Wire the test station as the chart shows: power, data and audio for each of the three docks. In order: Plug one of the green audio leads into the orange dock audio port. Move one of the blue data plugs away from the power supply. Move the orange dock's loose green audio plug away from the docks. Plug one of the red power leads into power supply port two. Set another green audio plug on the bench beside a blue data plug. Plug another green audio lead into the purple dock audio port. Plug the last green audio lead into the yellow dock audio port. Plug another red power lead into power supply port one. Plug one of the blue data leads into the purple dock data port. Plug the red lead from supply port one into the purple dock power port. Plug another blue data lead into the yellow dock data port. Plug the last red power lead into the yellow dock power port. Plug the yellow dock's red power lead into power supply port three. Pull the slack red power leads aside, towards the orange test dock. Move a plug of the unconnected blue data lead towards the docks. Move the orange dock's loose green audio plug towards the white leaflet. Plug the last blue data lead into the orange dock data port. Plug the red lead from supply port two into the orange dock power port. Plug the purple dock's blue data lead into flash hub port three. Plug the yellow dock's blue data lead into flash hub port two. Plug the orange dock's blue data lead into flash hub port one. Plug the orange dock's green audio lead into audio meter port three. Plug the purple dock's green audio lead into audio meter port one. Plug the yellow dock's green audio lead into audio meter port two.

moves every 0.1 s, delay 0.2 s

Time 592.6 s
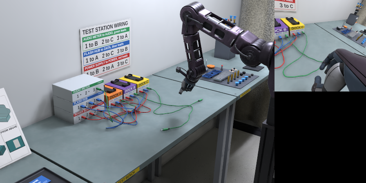C522 R559669660459591506526506596008t514524591i515554592m505536563r492533555l482533550e564564627

R488517464501481502500
R488517464501481502500
R488517464502481502500
R488517467502483502500
R489519469501484502500
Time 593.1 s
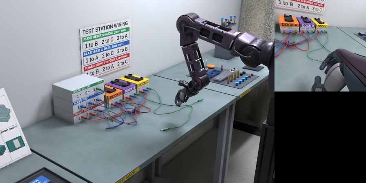C522 R553677642457590494492503600008t514524591i515554592m505536563r492533555l482533550e561575629

R491521474500486501500
R494523479500489501500
R496523487500493501500
R498521492500496501500
R500515496
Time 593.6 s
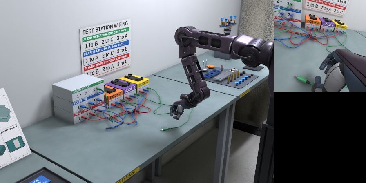C522 R547689627458589484465500594008t514524591i515554592m505536563r492533555l482533550e560589632

R501510498
hold
hold
R500500500
hold
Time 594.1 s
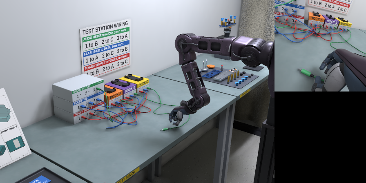C522 R547695625458589483463500593008t514524591i515554592m505536563r492533555l482533550e561598633

hold
hold
R498502499
R495506499500501500500
R492510498
R491513498500501500500
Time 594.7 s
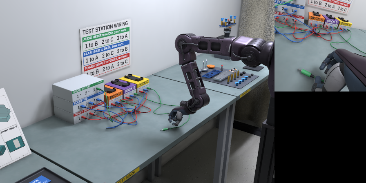C522 R546696626458589483463500593008t514524591i515554592m505536563r492533555l482533550e561598633

R493514499501501500500
R497513500
R499509499
R500505499
R501503499
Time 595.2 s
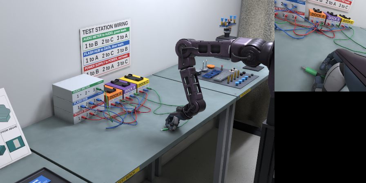C522 R543703626458589484465500594008t514524591i515554592m505536563r492533555l482533550e562604633

R501501499
hold
hold
Rt500505500i500495500
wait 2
R500500499i501495500
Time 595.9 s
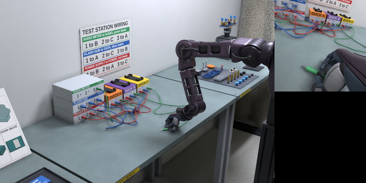C522 R543703625458589484465500594008t515525590i515554591m505536563r492533555l482533550e562605633

hold
Rt499496500i500495500
Ri500495500
hold
Rt500502500i500499499m500500499
